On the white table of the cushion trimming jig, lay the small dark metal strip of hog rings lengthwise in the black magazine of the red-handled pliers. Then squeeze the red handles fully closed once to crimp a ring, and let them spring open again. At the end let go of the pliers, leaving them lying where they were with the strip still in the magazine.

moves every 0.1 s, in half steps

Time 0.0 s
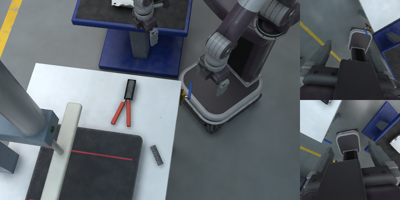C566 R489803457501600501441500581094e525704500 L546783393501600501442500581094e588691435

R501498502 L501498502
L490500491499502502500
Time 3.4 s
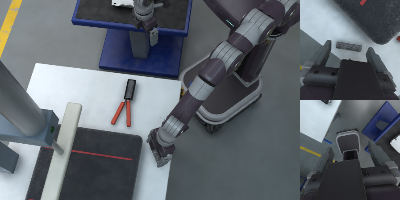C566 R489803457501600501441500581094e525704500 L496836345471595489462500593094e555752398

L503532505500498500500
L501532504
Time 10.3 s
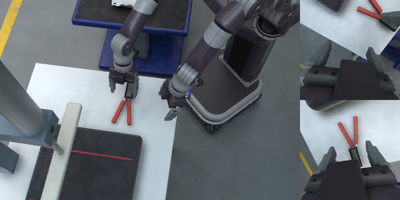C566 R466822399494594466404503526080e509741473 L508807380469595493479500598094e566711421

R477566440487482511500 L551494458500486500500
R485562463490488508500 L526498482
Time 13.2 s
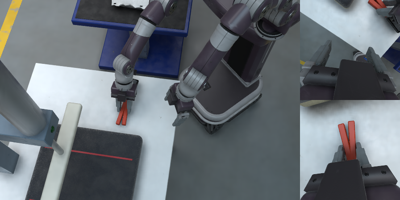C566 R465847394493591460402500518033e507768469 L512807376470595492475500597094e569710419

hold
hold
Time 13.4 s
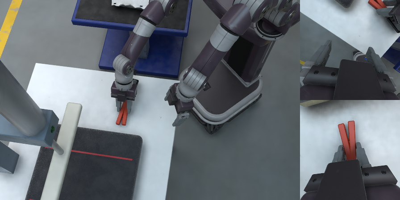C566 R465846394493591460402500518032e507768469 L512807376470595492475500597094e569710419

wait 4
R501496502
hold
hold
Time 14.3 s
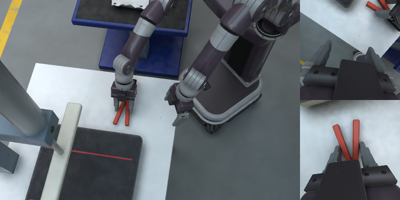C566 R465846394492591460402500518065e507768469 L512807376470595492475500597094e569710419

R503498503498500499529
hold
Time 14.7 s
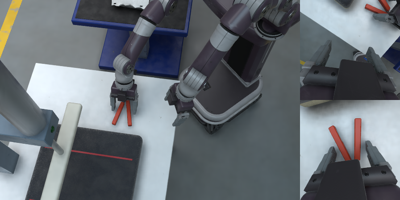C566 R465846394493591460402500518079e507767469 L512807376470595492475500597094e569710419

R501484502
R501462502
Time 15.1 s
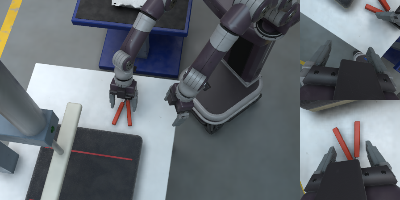C566 R465837394492591460402500518079e507760470 L512807376470595492475500597094e569710419

R516412527
R523414537
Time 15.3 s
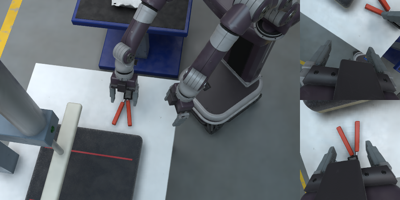C566 R467828397492591459402499518079e508750471 L512807376470595492475500597094e569710419

R526426542
R527446545
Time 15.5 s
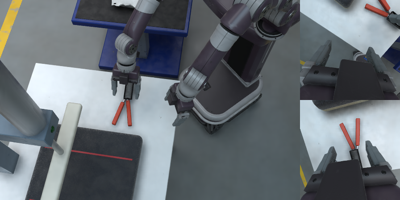C566 R469821401492591459402499519079e510740475 L513807376470595492475500597094e569710419

R522468535
R511486520
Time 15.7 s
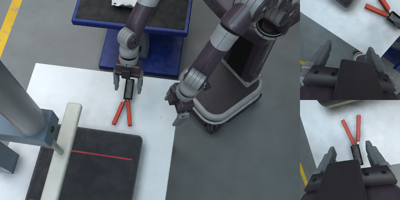C566 R471819404492591459402499518079e512734477 L513806376470595492475500597094e569710419

hold
hold
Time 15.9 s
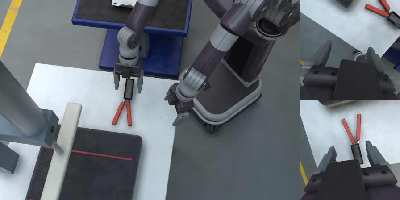C566 R471819404492591460402500518079e512733477 L512807376470595492475500597094e569710419

hold
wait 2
R503500503
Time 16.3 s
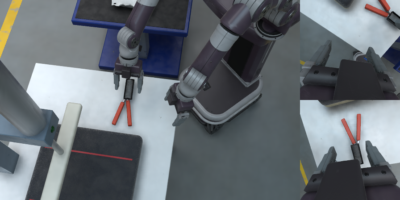C566 R471819404492591460402500518079e512733477 L512807376470595492475500597094e569710419

hold
hold
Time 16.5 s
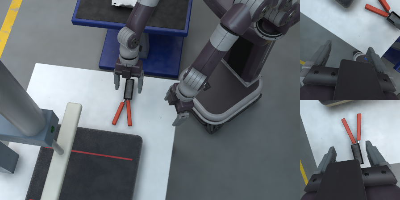C566 R472819404492591460402500518079e512733477 L512807376470595492475500597094e569710419

hold
hold
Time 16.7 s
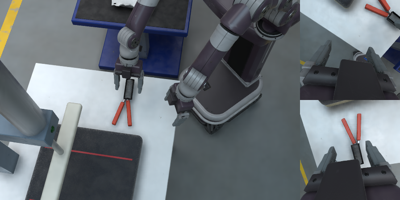C566 R472819404492591460402500518079e512733477 L512807376470595492475500597094e569710419

hold
hold
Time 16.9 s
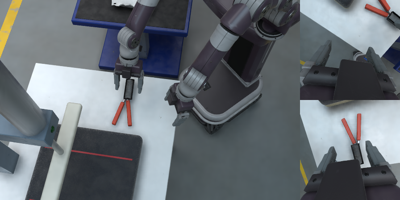C566 R472819404492591460402500518079e512733477 L512807376470595492475500597094e569710419

hold
hold
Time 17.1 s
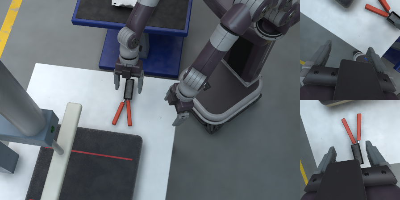C566 R472819404492591460402500518079e512733477 L512807376470595492475500597094e569710419

hold
hold
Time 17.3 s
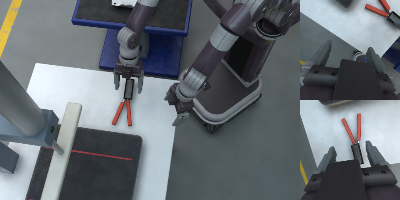C566 R472819404492591460402500518079e512733477 L512807376470595492475500597094e569710419

done
